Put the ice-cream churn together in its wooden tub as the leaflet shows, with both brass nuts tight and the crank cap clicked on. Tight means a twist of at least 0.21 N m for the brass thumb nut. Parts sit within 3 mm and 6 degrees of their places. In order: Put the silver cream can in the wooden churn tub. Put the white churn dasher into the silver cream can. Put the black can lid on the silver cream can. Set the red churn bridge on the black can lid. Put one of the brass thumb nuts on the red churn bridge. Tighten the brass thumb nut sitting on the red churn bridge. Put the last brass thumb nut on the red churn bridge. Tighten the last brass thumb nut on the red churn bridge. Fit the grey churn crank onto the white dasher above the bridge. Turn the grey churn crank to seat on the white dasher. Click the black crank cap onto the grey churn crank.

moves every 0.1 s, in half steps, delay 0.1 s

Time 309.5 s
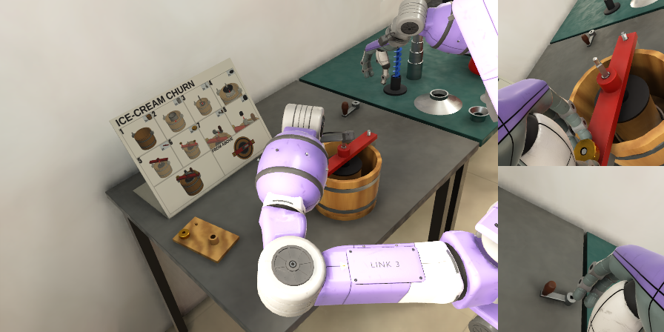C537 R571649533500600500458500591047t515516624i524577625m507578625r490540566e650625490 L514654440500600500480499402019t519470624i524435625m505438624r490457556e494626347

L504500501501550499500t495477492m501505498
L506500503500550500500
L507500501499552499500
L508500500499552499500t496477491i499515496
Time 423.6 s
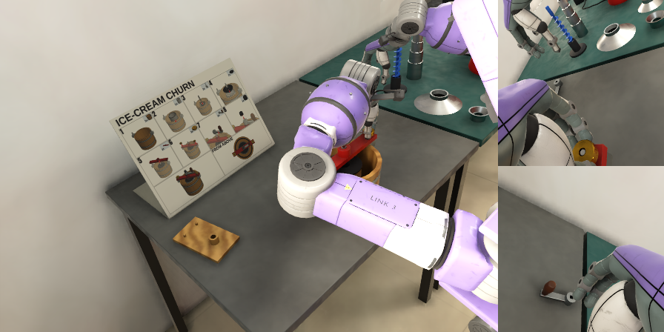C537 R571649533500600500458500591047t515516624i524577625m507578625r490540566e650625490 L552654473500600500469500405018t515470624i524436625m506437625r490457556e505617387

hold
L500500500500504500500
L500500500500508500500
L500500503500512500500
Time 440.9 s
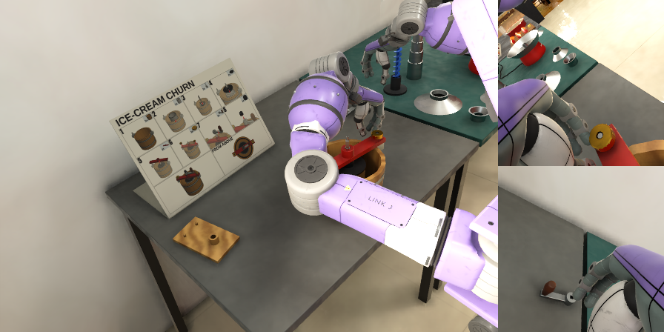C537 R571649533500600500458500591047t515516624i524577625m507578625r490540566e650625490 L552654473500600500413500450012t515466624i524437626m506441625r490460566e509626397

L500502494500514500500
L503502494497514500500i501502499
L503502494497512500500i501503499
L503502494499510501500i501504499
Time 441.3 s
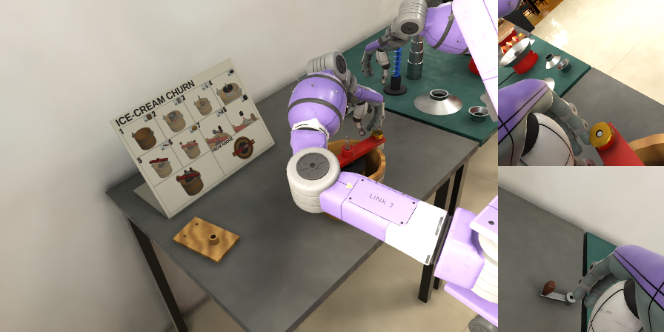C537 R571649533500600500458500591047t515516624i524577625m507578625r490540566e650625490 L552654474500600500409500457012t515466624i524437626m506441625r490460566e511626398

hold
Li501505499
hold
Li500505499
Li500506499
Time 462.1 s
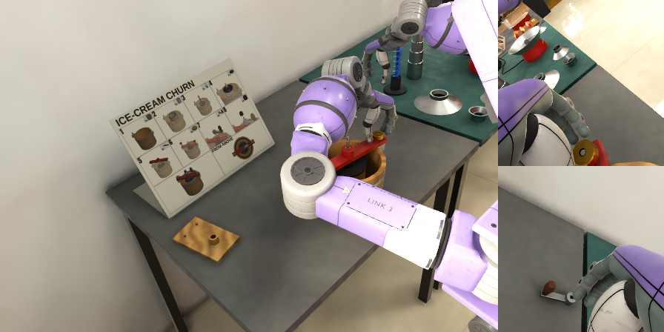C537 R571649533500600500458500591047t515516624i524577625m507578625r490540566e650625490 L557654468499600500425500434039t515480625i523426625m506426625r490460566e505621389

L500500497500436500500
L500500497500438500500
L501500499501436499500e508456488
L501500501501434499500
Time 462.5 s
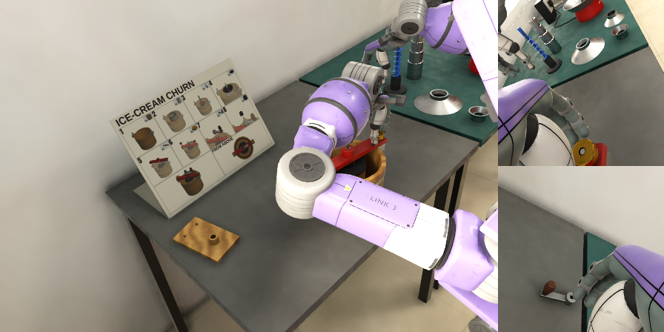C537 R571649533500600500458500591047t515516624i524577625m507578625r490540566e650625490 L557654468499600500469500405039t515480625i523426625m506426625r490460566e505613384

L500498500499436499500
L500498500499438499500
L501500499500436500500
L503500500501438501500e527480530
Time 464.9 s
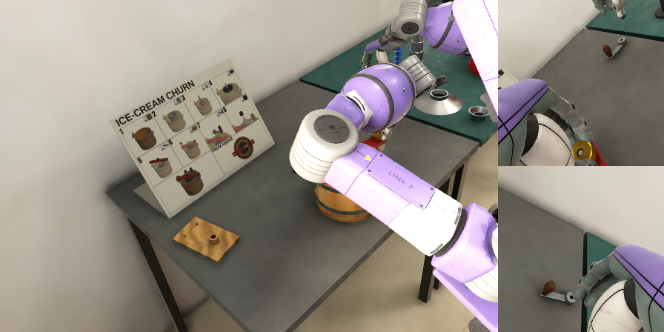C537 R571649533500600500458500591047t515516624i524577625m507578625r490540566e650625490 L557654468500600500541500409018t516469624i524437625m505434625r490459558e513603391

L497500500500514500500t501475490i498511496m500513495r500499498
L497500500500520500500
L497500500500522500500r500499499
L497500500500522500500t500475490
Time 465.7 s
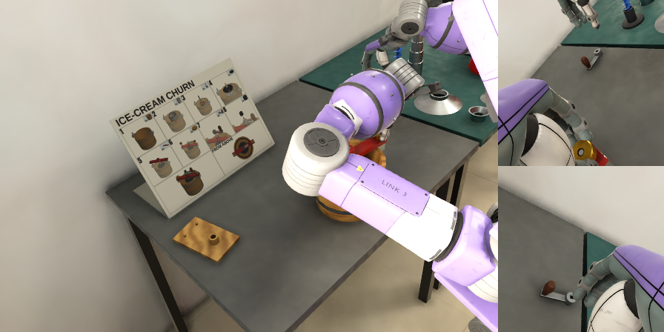C537 R571649533500600500458500591047t515516624i524577625m507578625r490540566e650625490 L557654468500600500519500402018t517469624i524436625m506434625r490457556e509607388

hold
L499500501500504500500
L499500501500510500500
L497500500500516500500t498474489
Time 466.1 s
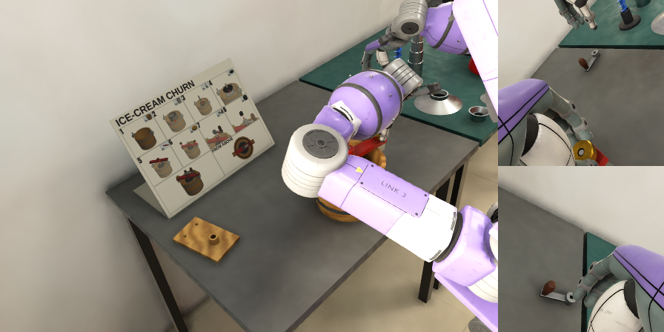C537 R571649533500600500458500591047t515516624i524577625m507578625r490540566e650625490 L557654468500600500516500401018t517469624i524436625m506434625r490457556e509608388

L497500500500520500500
L497500500500522500500
L497500500500522500500
L500500500500518500500
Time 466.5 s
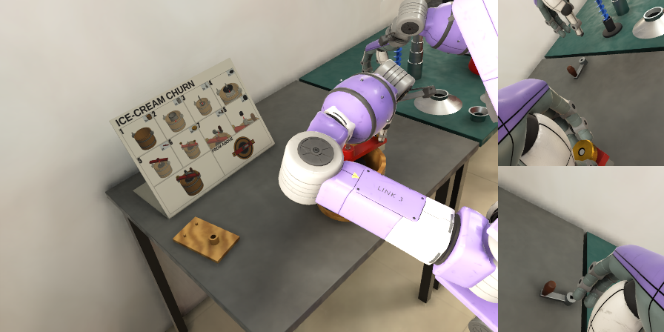C537 R571649533500600500458500591047t515516624i524577625m507578625r490540566e650625490 L557654468500600500501500400019t517469624i524436625m506435625r490457556e507610386

L500500500500514500500
hold
hold
hold
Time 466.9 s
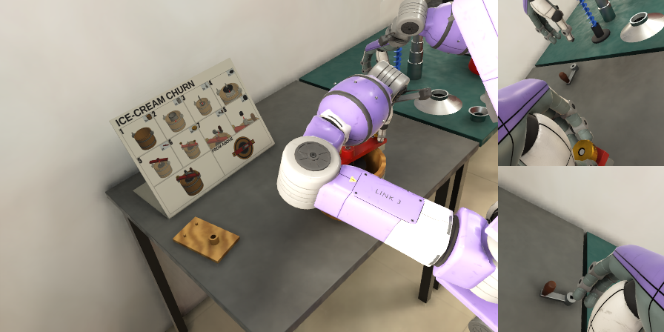C537 R571649533500600500458500591047t515516624i524577625m507578625r490540566e650625490 L557654468500600500495500400019t517469624i524436625m506435625r490457556e506611386

L500500500500506500500
L500500500500512500500
L500500500500516500500
L500500500500520500500
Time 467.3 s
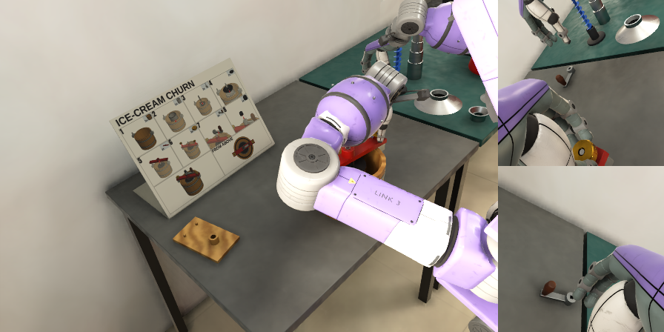C537 R571649533500600500458500591047t515516624i524577625m507578625r490540566e650625490 L557654468500600500489500401019t517469624i524436625m506435625r490457556e506612385

L500500500500522500500e496508496
L499500499500522500500t498473489i497513496
L499500499500518500500
L499500499500514500500
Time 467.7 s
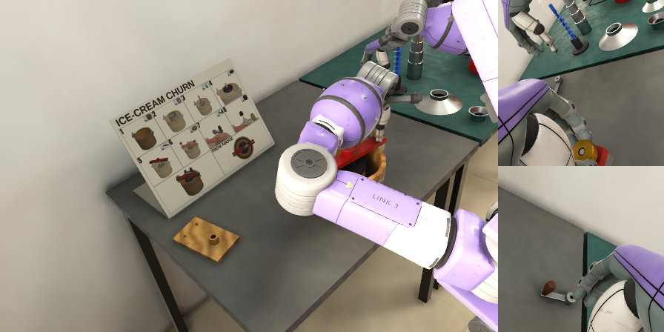C537 R571649533500600500458500591047t515516624i524577625m507578625r490540566e650625490 L557654468500600500474500403019t517469624i523435625m506435625r490457556e505614385

hold
hold
hold
L500500500499508499500
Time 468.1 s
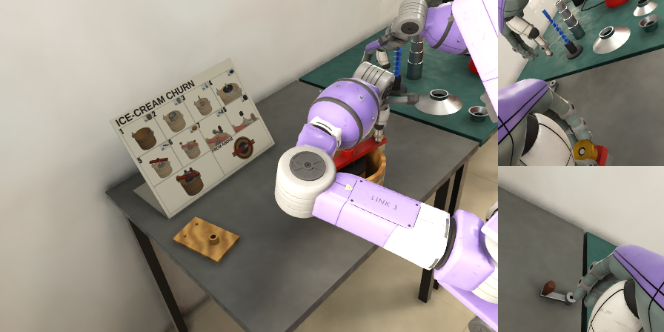C537 R571649533500600500458500591047t515516624i524577625m507578625r490540566e650625490 L557654468500600501471501404019t517468624i523435625m506435625r490457556e505615384

L500500500500516500500
L500500500500520500500t496474489i498515495
L500500500500520500500
hold
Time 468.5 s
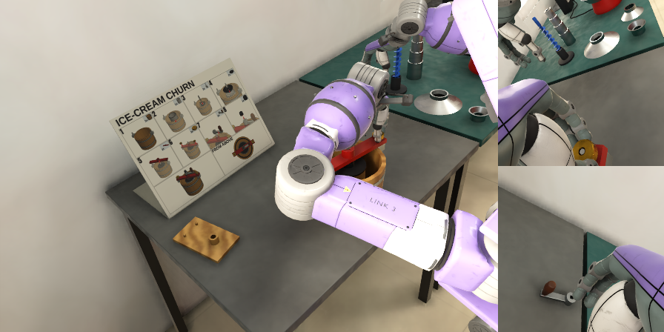C537 R571649533500600500458500591047t515516624i524577625m507578625r490540566e650625490 L557654468500600500460500408018t517469624i523435625m506435625r490457556e504617385

hold
hold
hold
L501500499499510501500
L501500499500518500500
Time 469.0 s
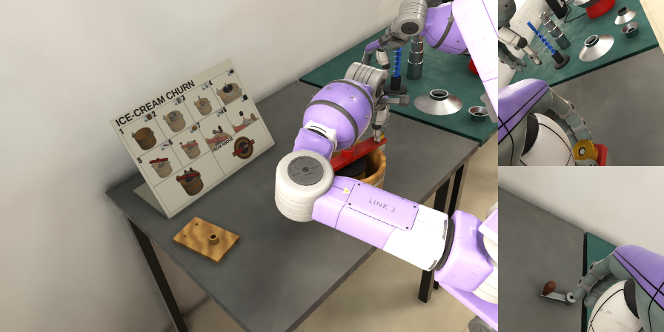C537 R571649533500600500458500591047t515516624i524577625m507578625r490540566e650625490 L557654468500600500457500410018t517469624i523435625m506435625r490457556e504618385

L500500500500520500500e500508503
L500500500500520500500
Lt495473489
hold
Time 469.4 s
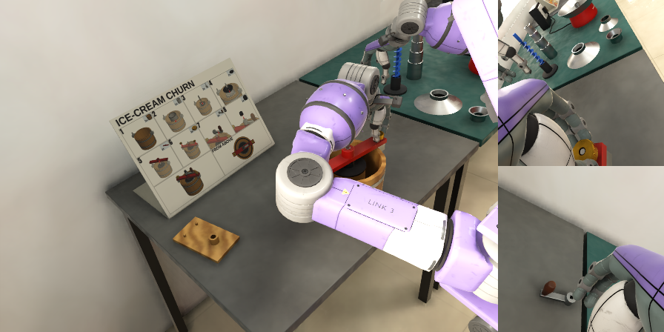C537 R571649533500600500458500591047t515516624i524577625m507578625r490540566e650625490 L556654468500600500446500416018t517469624i523435625m506436624r490457556e504619386

L501500499
Lt494474489
L501500499500504500500
L501500499500510500500
L501500499500516500500
L501500499500520500500
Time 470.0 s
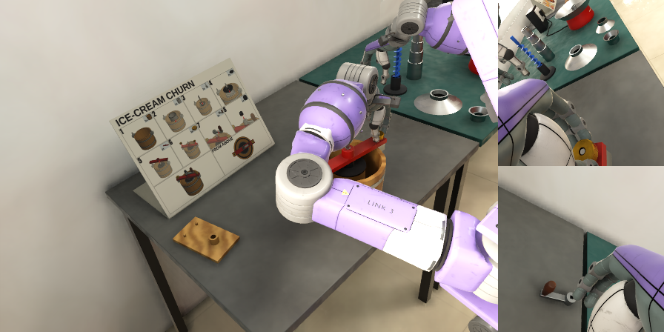C537 R571649533500600500458500591047t515516624i524577625m507578625r490540566e650625490 L556654468500600501442501419018t517469624i523434625m506436624r490457556e504620386

L501500499500520500500
L501500499499514501500t493473489
hold
L503500497500504500500
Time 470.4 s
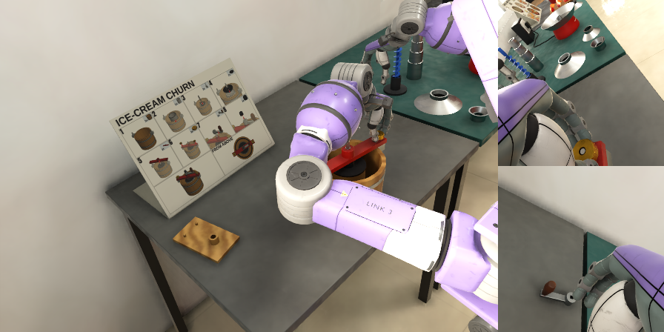C537 R571649533500600500458500591047t515516624i524577625m507578625r490540566e650625490 L556654468500600500435500424019t517469624i523434625m506436624r490457556e504622388

hold
hold
L501500499500506500500t492474489
L501500499499510501500
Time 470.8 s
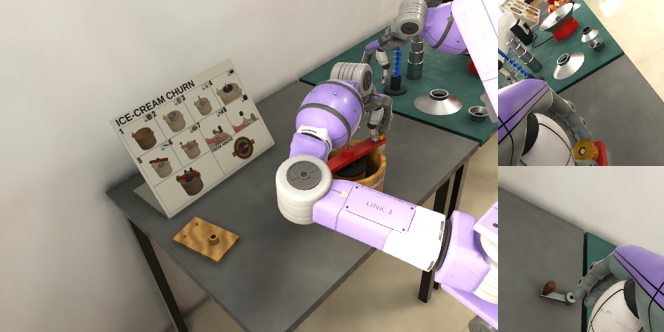C537 R571649533500600500458500591047t515516624i524577625m507578625r490540566e650625490 L556654468500600501435500424019t517469624i523434625m506436624r490457556e504622388

L501500499499512501500
L501500499499512499500
hold
hold
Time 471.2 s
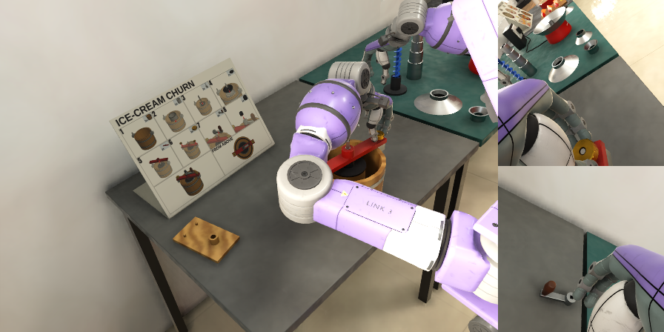C537 R571649533500600500458500591047t515516624i524577625m507578625r490540566e650625490 L556654468500600500430500428019t517469624i523434625m506436624r490457556e505623389

Lt491474489
hold
Lt495481493i499512496m500509496
Lt497493498i500504499m500503499
Lt500501500i500499500m500499500
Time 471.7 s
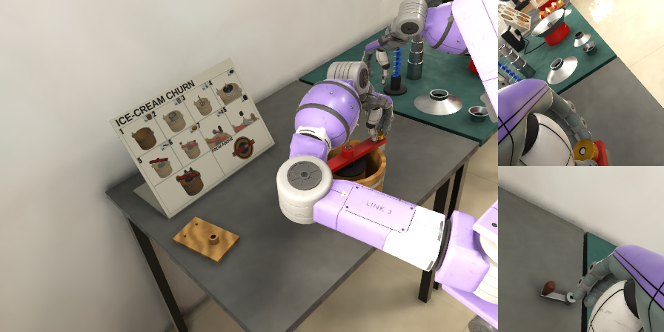C537 R571649533500600500458500591047t515516624i524577625m507578625r490540566e650625490 L556654468500600500430500429020t517470624i523433625m505436625r490457556e505623389

Lt500501500i500499500
Lt499502500i500498500m501498500
Lt499502500i500498500m501498500
L501500499t499507500i500495500m500495500r500501502
Lt499511500i500492500m500489500r500501505
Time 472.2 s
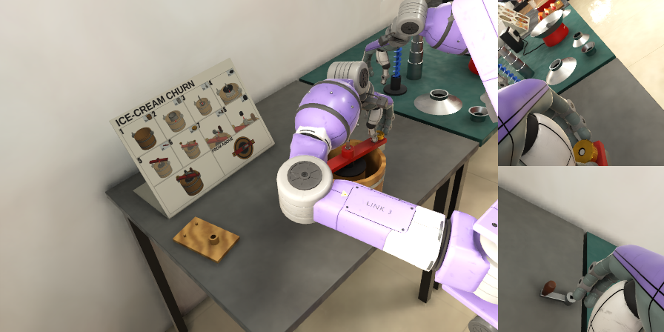C537 R571649533500600500458500591047t515516624i524577625m507578625r490540566e650625490 L557654468500600500429500429026t517472624i523431625m506432625r490457556e505623389

Lt498509500i500494500r500501505
Lm501495500r500501505
Lm501500500r500501505
Lr500501505
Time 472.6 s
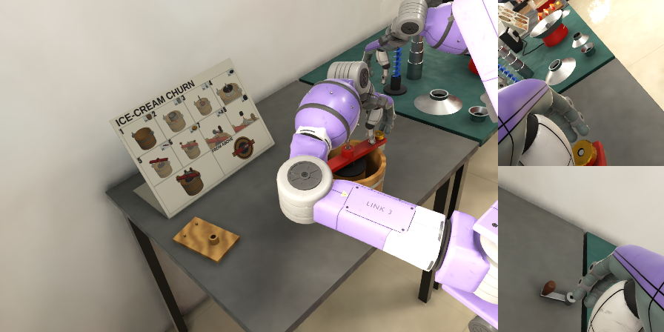C537 R571649533500600500458500591047t515516624i524577625m507578625r490540566e650625490 L557654468500600500429500429043t515482624i523424625m506422625r490459562e505623389

hold
hold
hold
hold
L500486500e503484500
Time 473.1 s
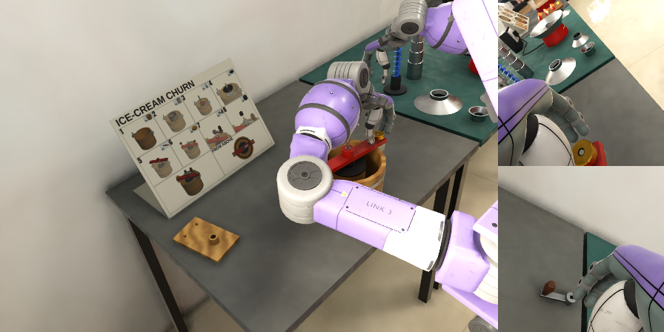C537 R571649533500600500458500591047t515516624i524577625m507578625r490540566e650625490 L557654468500600500429500429043t515482624i523424625m507423625r490460566e505623389

L500468500
L500448500
L500434500
L496426499
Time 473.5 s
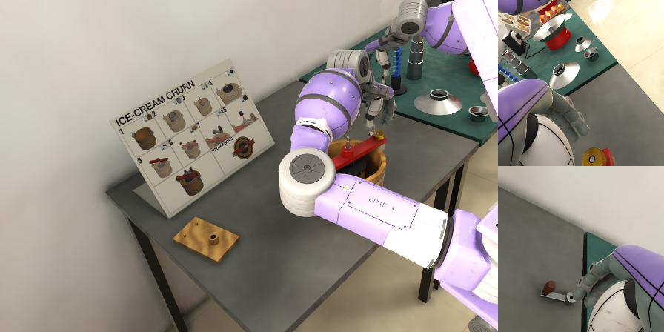C537 R571649533500600500458500591047t515516624i524577625m507578625r490540566e650625490 L556644468500600500429500429043t515482624i523424625m507423625r490460566e506617389

L490426496501498499500
L472444483504496496500e493480478
L453464471505494491500e478496459
L437482465505494488500e469512445
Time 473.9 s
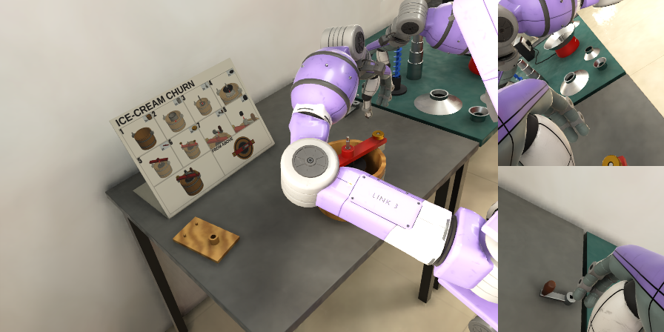C537 R571649533500600500458500591047t515516624i524577625m507578625r490540566e650625490 L551632464504600502431504427043t515482624i523424625m507423625r490460566e505613385

L433494463505494488500
L433500463505492488500
L432500465505492488500
L433502463505492488500
